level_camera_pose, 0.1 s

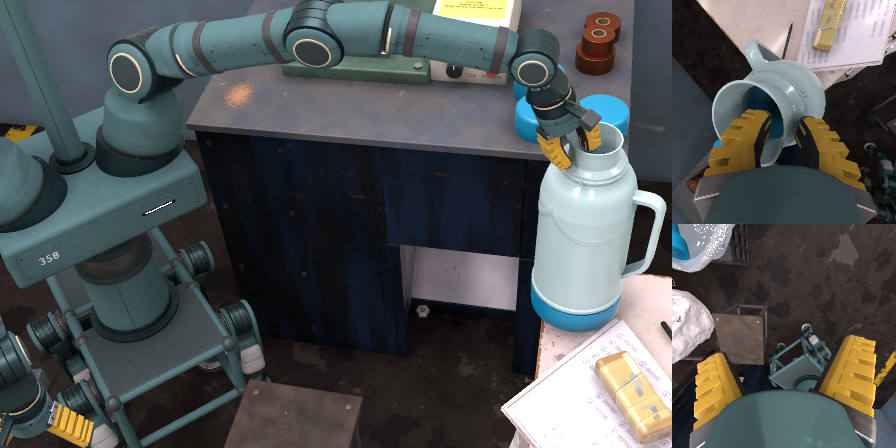R -546 1121 703, 0 100 0, -100 0 2, 87. L 292 996 1117, 37 93 -7, -87 32 -38, 30. Camera 1997, -7 71 70, 99 10 0
R364780426500600500400500502087 L573749529537593493413532462030

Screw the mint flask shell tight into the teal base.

L574749527542590498429532438028
